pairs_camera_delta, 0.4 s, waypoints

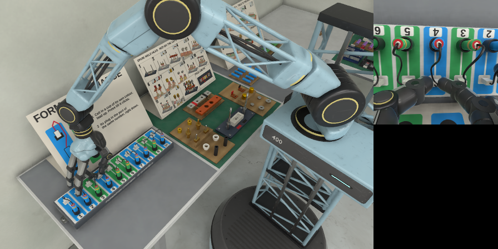R -327 173 1036, 6 81 58, -67 46 -58, 6, tips 0 -16 175, 30 97 175, 0 13 178, -30 95 176. Base. Camera 915, 1 -71 -70

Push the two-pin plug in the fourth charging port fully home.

position x=+0 y=-4 z=-4 rotation rx=+0.1 ry=+0.0 rz=+0.0 grip=-6 thumb thumb_x=+0 thumb_y=+17 thumb_z=-8 index index_x=+0 index_y=-3 index_z=+1 middle middle_x=+0 middle_y=-27 middle_z=-14 ring ring_x=+0 ring_y=-1 ring_z=+0 | base forward=+0 left=+0 turn_left=+0.0
